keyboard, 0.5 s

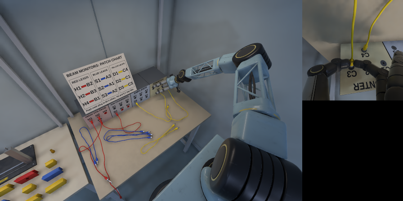R 126 856 943, -47 77 44, -79 -14 -59, 6, tips 0 -18 158, 30 119 162, 0 11 160, -30 126 156. Camera 952, 0 75 67, 100 0 0

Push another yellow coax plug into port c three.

> a2 r6 w4 x6
